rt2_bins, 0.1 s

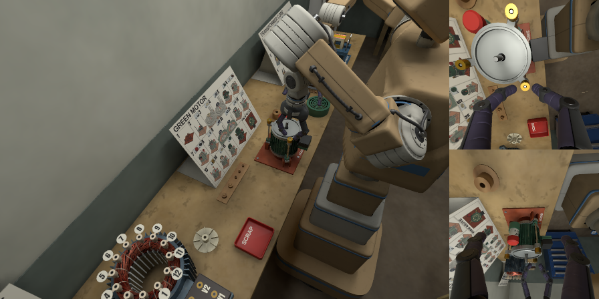R 312 -117 181, 5 54 -84, -100 9 0, 126, tips 0 -75 146, 0 74 147. L 281 107 187, 1 0 -100, -99 14 -1, 25, tips 0 21 146, 0 -21 146. Base. Camera 124 745 862, 38 -54 -76, -87 -48 -9

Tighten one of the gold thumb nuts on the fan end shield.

0 128 128 128 128 128 128 1 128 128 128 128 128 128 128 128 129 128 128 130 203 128 128 128 128 128 128 128 128 128
